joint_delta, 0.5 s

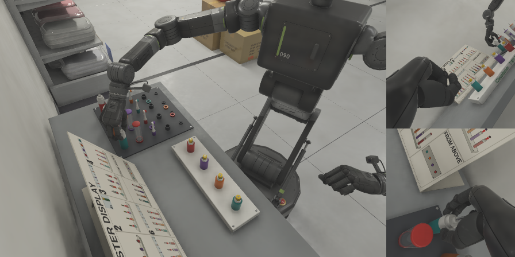R joints 61 60 -63 74 83 -47 -12, 573 -411 75, 1 0 -100, 94 34 1, 23, tips 15 26 124, 24 63 126, 6 65 125, -10 40 61, -21 39 55. L joints 13 82 -51 110 29 39 19, 387 249 118, 55 -57 -61, -25 59 -77, 0, tips 35 -65 102, 21 -42 64, 6 -40 64, -10 -38 59, -22 -37 55. Torso joints 279. Base. Camera 916 159 741, -57 -40 -72, -59 80 2

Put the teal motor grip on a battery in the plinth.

R510507504511499485507485t501515496i498491498m500493498r500501495l500501497 Lt500500499i500500500m500500500r500500500l500500500 B500500500
